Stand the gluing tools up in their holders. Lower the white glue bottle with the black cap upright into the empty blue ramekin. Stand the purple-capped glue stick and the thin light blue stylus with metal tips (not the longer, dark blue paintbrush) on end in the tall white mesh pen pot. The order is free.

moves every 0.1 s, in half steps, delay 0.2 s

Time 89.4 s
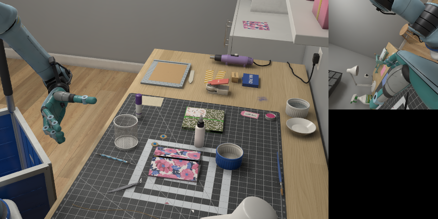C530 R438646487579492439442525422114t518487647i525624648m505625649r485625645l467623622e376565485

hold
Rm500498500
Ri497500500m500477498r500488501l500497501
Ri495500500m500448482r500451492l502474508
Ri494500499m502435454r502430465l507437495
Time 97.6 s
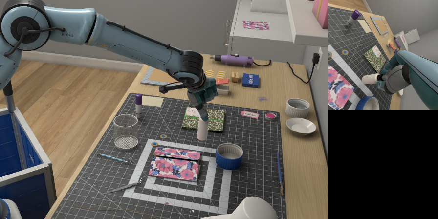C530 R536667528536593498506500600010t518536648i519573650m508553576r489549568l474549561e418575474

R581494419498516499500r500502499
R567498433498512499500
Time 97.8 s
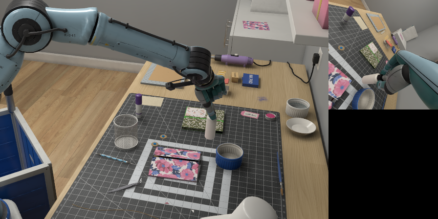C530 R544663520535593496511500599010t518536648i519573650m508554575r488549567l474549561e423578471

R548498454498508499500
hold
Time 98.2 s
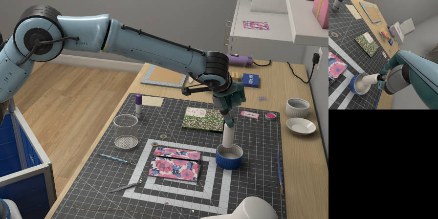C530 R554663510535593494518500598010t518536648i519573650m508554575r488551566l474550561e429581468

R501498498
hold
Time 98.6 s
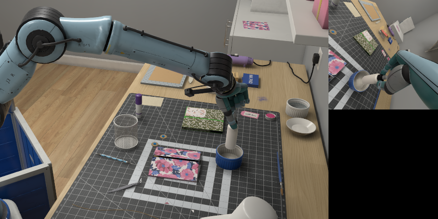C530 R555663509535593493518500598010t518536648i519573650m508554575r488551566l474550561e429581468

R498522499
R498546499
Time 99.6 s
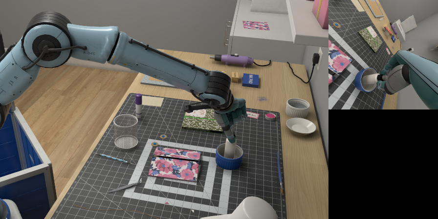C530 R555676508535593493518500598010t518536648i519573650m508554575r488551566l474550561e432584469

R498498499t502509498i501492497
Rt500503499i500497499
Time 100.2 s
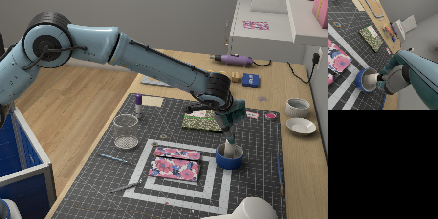C530 R555676508535593493518500598012t518535648i518574650m508554575r488551566l474550561e432584469

Rt500497500i500503500
Rt500494500i500507500m500498503r500499502l500498502
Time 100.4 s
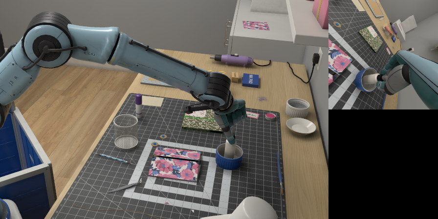C530 R555676508535593493518500598013t518534648i519575650m508554575r488551566l474550561e432584469

Rt500493500i499508500m500498505r500499505l501497504
Rm500499509r500496506l501498506
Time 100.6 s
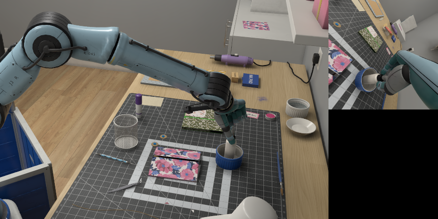C530 R555676508535593493518500598015t518532648i519577650m508554575r488551567l474550561e432584469

Rt500499500m500499508r500498507
Rm500500506r500500505l500500502
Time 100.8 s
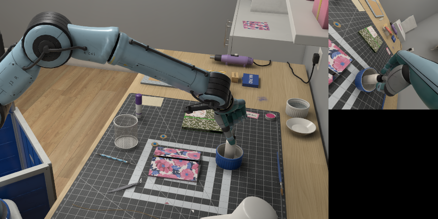C530 R555676508535593493518500598022t518528648i518583650m508552578r488550570l474547564e432584469

R500484500m500499504r500501504l500500502
R500458500i500499499m500500503r500500503l500500502
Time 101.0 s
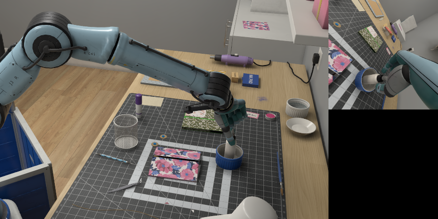C530 R555676508535593493518500598024t518527648i518584650m508552583r488547573l474547566e432584469

R493426505t500499500i500500499
R483400515500498500500m500501502r500500502l501500502
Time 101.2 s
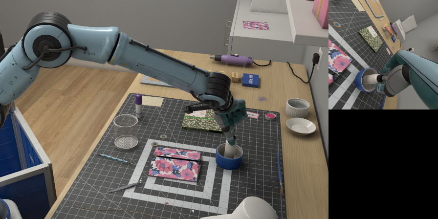C530 R555675508535593493518500598023t518527648i518584650m508551586r488548576l474547568e432583468

R459402534500494500500r500500501
R431426557500486500500l501500502
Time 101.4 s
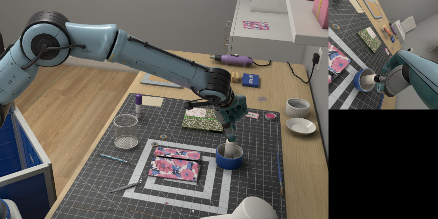C530 R555671509535593493518500598022t518527648i518584649m508551587r488548577l474547569e431582468

R407460576500482503500
R394480589500480503500
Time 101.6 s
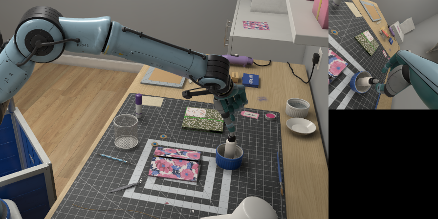C530 R553662510536593494517500598024t518527648i518585649m508551588r488548578l475547570e427580469

R389492593500478503500
R387498594500478503500
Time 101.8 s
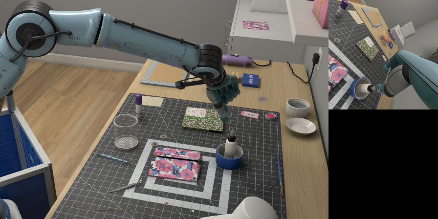C530 R546658516536593495513500599024t518526648i518585649m508552588r488548579l475547571e422577470

R387500594500478503500
R387500594500478503500
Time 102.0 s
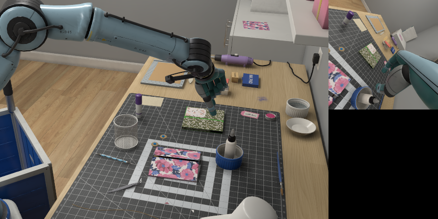C530 R537657524536593497507500600024t518527648i518585649m508552588r488548579l475547571e416574472

R387500594500478503500
R387500594500476503500e449476518
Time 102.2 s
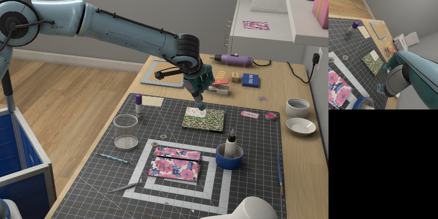C530 R528657531535593499501501600024t518527648i518585649m508552588r488548579l475547571e411572473

R387500594500476503500
R387500594500476503500
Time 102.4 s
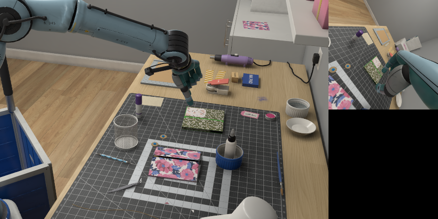C530 R517657541535594501494501600024t518527648i518585649m508552588r488548579l475547571e404569475

R386502596502478504500
R386500596502478504500
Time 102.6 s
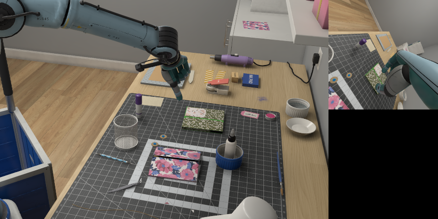C530 R508657549535594503487501599024t518527648i518585649m508552588r488548579l475547571e400568477

R387504594502478504500
R387508594500478503500
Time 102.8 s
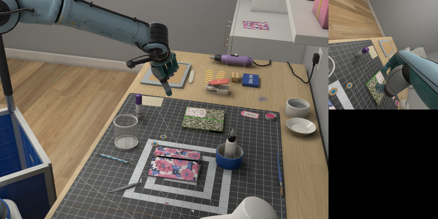C530 R499657556534594506481501598024t518526648i518585649m508552588r488548579l475547571e397567478

R397524586500480503500
R411548575500482503500
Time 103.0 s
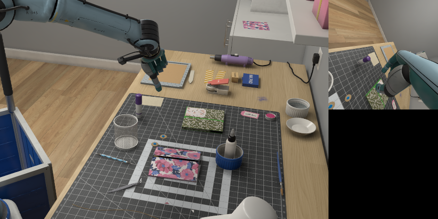C530 R492658562533594507476501597024t518526648i518585649m508552588r488548579l475547571e395566479

R436568554500486503500
R462574531
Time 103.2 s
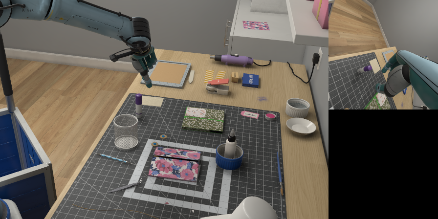C530 R481659571532594509470501595024t518526648i518585649m508552588r488548579l475547571e392566481

R483560515
R493538505
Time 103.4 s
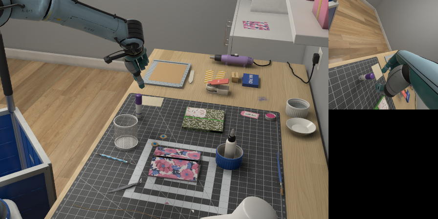C530 R476665576531595510466501594024t518527648i518585649m508552588r488548579l475547571e393567483

R499518502
hold
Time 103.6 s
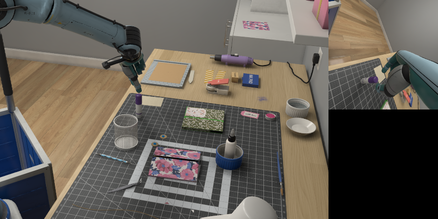C530 R475669576531595510465501594024t518526648i518585649m508552588r488548579l475547571e393568484

hold
hold
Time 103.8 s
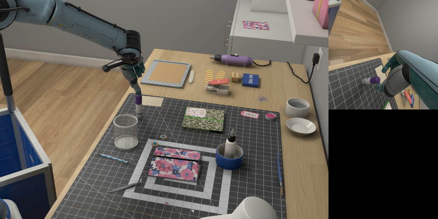C530 R475671577531595511465501594024t518526648i518585649m508552588r488548579l475547571e394568484

R506518502
R511534506t500502500
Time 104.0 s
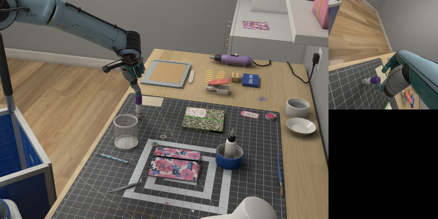C530 R475671577530595511465500594024t518526648i518585649m508552588r488548579l475547571e394568484

R515544507t500505500i500496500
R512540507t500505500
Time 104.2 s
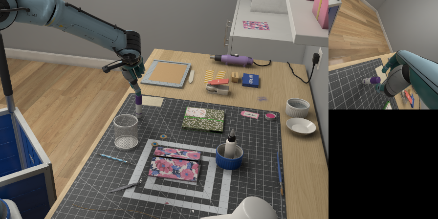C530 R475672577531595511465500594024t518526648i518585649m508552588r488548579l475547571e394568484

R507526503t500505500
Rt500504500i500496500
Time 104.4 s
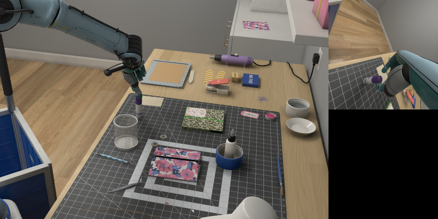C530 R476676577530595511465501594022t518528648i518584649m508552588r488548579l475547571e397569486

Rt500504500i500496500
Rt500504500i500496500
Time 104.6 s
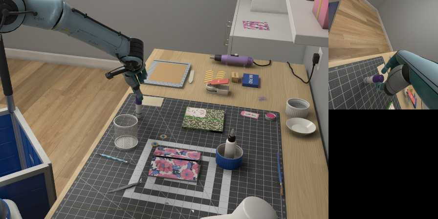C530 R477679578530595511465501594016t518532648i518581649m508552588r488548579l475547571e398570487

R500500500t500504500i500496500
Rt500504500i500496500
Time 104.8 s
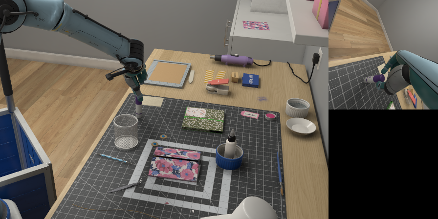C530 R477679578530595511465500594014t518534648i518579649m508552588r488548579l475547571e398571487

Rt500501500i500496500
Rt500503499i500497499m500500499
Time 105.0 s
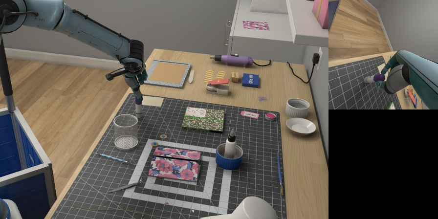C530 R477679578530595511465500594011t518536648i518577649m508552588r488548579l475547571e398571487

Rt501507498i501494498m500500497r500500497l500500498
Rt501511497i501491497m500500496r500500496l500500497
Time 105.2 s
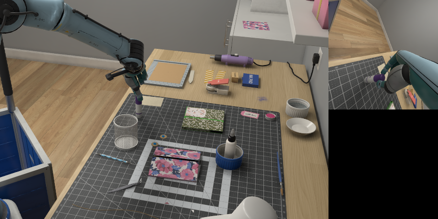C530 R477679578530595511465500594010t518537648i518576649m508552588r488548579l475547571e398571487

Rm500500496l501500497
Rt500511497i501491497m500500496r500500496l501501497
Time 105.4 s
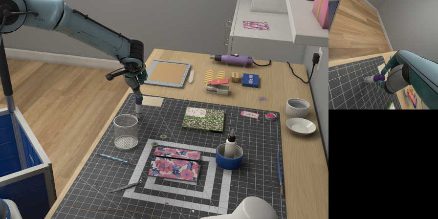C530 R477679578530595511465500594009t518537648i518576649m508552587r488548578l475547570e398571487

R500486500m500500496l501501497
R500462500m500500496r500500497
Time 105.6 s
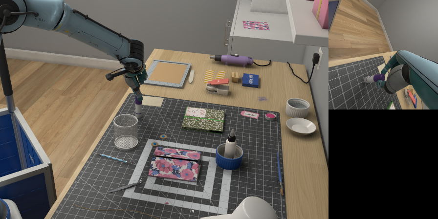C530 R477679578530595511465500594008t518538648i518575649m508552584r488548575l475547568e398571487

R500428497m500500496r500501497l500500497
R499400489500502500500
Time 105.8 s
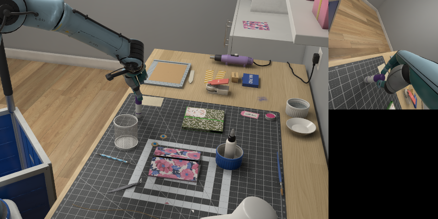C530 R477679578530595511465500594008t518538648i518575649m508552582r489548573l475548566e398570487

R496384471500504500500m500500496r500501497l500500497
R490384446500508500500
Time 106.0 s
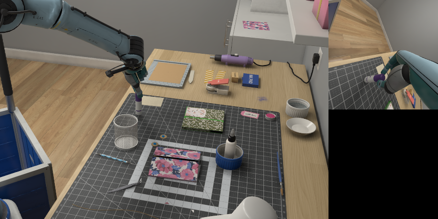C530 R477674578530595511465500594008t518538648i518576649m508552580r489548572l475548565e397570486

R484400418500510500500m500501497r499501497l500501498
R481426394500514500500
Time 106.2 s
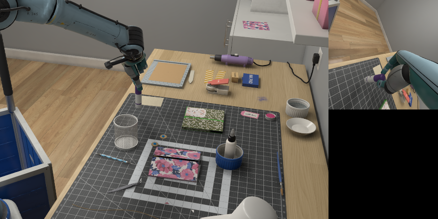C530 R477665576531595511466500594008t518538648i518576648m508552578r489549570l475548563e393567483

R476454377500516500500
R475476369499516502500m499501499r500502499l500501499
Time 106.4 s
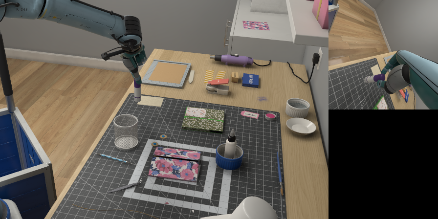C530 R476656571531594510468500595008t518538648i518576648m508552576r489549568l475548562e388565478

R475490366499516502500
R475496369497516500500
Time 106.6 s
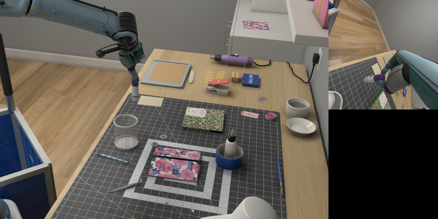C530 R474651559532594509473499596009t518538648i518576648m508553575r488550567l474549561e378562469

R478500381497516500500
R481502402497514500500
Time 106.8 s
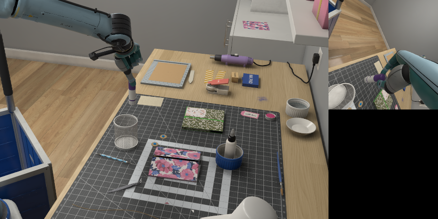C530 R472650548532594508477499597009t518538648i518576648m507554574r488551567l474550560e372561465

R486502432
R490502461
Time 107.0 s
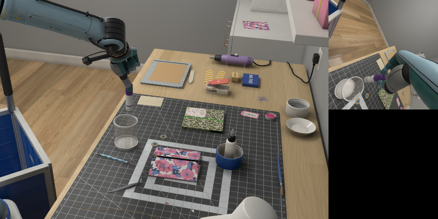C530 R471650540532594507481499598009t518538648i518576648m507554574r488551567l474550560e369561463

hold
R499502494
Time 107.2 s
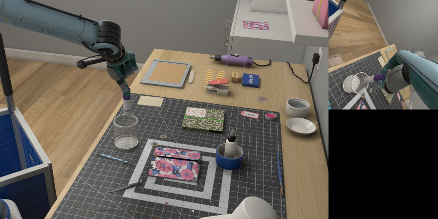C530 R469650533532594506484500599009t518538648i518576648m507554574r488551567l474550560e364561460

hold
hold
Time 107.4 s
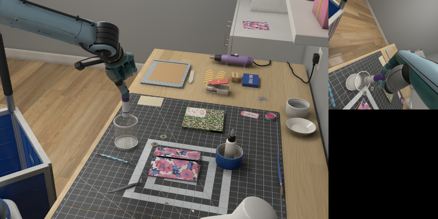C530 R469650532532595505484500599009t518538648i518576648m507554574r488551567l474550560e364561460

R500520500
R500542503
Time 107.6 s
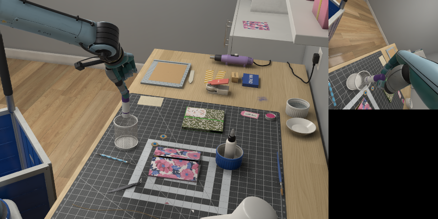C530 R469650531532595505484500599009t518538648i518576648m507554574r488551567l474550560e364561460

R499568504
R499584504
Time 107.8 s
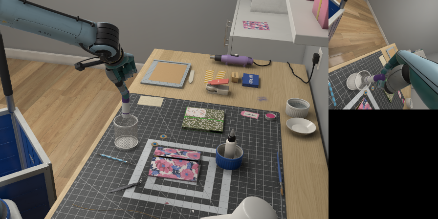C530 R469652531532595505484500599009t518538648i518576648m507554574r488551567l474550560e364561460

R499592502
R500594500e540502517
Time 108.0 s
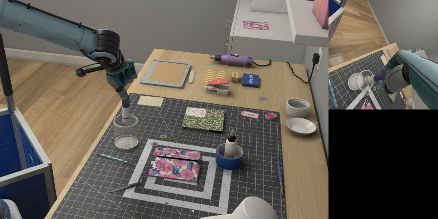C530 R469659532532595505484500599009t518538648i518576648m507554574r488551567l474550560e367561462

R500584500
R500570500
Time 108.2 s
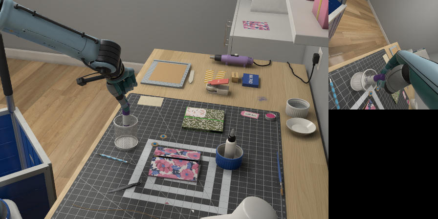C530 R469665532532595505484500599009t518538648i518576648m507554574r488551567l474550560e368562462

R498552499
R498536499
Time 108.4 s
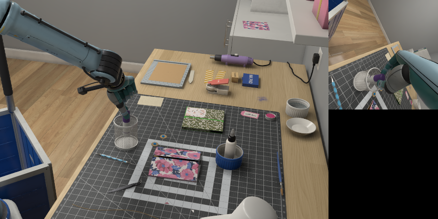C530 R469673532532595505484500599009t518538648i518576648m507554574r488551567l474550560e373562464

R500522500
R500510500
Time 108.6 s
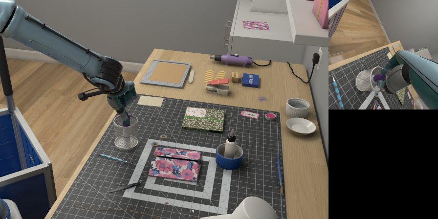C530 R469677532532595505484500599009t518538648i518576648m507554574r488551567l474550560e375562465

hold
hold
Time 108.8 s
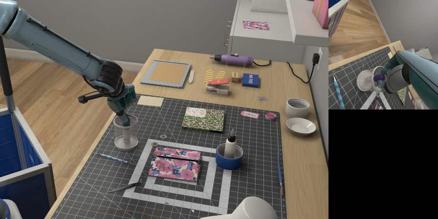C530 R469678532532595505484500599009t518538648i518576648m507554574r488551567l474550560e375563465

hold
R500498500t501505499i501495499
R500496500t501500500i500499500
R500492500t500499500i500501500
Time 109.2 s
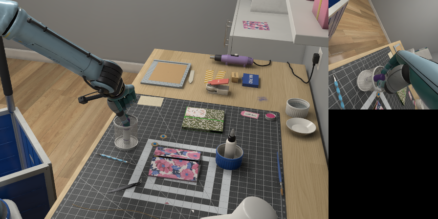C530 R469678532532595505484500599009t518538648i518576648m507554574r488551567l474550560e375563465

R500486500
R500466500t499499500i500501500
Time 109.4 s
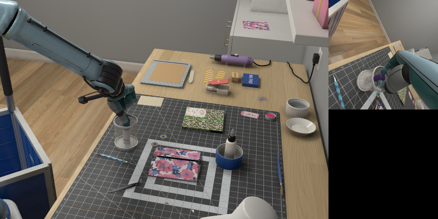C530 R469678532532595505484500599010t518537648i518576649m507554574r488551567l474550560e375563465

R500442500i500501500
R500424500
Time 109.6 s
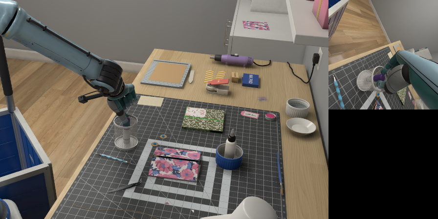C530 R469677532532595505484500599012t518536648i518577649m507554574r488551567l474550560e374562465

R500422500t500498500i500501500m500500502r500499502l500499502
R500442500t500497500m500499506r500497504l500498504
